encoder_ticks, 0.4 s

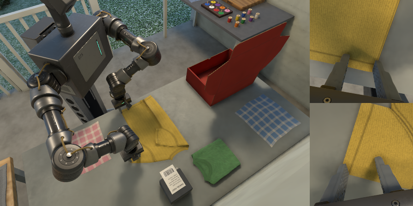R joints 88 44 -113 108 -67 -9 12, 463 -317 798, 0 0 -100, 64 77 0, 44. L joints 86 -18 -114 114 -71 -12 1, 272 -49 797, 0 0 -100, -64 -77 0, 40. Torso joints 715. Base. Camera 723 -568 1777, -23 53 -82, 94 34 -5
3049,2553,758,3279,1290,1947,2181,44,3023,1839,753,3343,1241,1906,2063,40,715,0,0,2048

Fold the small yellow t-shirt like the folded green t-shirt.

3041,2550,757,3270,1296,1943,2175,44,3014,1840,745,3334,1246,1899,2054,40,715,0,0,2048
